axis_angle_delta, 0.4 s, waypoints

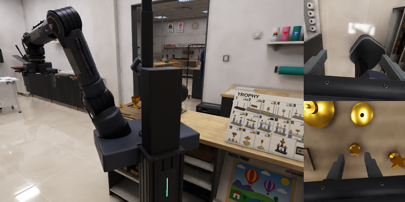R 575 -322 932, 0 0 -100, -85 -52 0, 40. L 278 441 1183, 0 0 -100, 50 -86 0, 110. Base. Camera -768 320 1361, 88 -40 -27, -42 -91 0

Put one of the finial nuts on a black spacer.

right position: 0.0 -0.4 -4.8
left position: 0.0 0.0 0.0
base: 0.0 0.0 0.0
